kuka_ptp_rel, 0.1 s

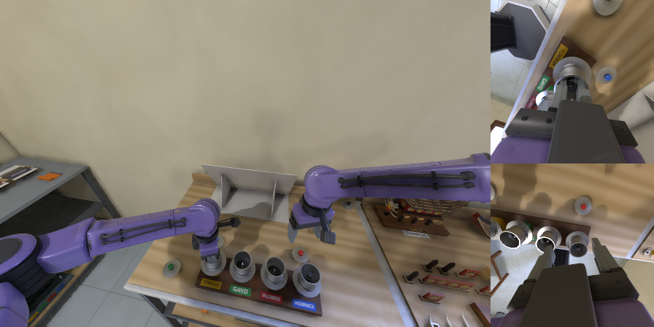R joints 164 41 18 129 -33 -70 63, 391 -242 245, 0 0 -100, 0 -100 0, 74. L joints 91 29 81 107 -62 -98 -159, 434 43 137, 0 0 -100, 100 5 0, 21. Torso joints 762. Base. Camera 137 -15 715, 80 -14 -58, -18 -98 0

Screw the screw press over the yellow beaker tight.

R: PTP_REL {A1 -0.09, A2 -0.03, A3 -0.01, A4 0.06, A5 -0.14, A6 0.15, A7 0.03}
L: PTP_REL {A1 1.80, A2 -0.26, A3 -1.90, A4 0.12, A5 0.43, A6 1.95, A7 11.67}
SET_torso({t1 0.8})
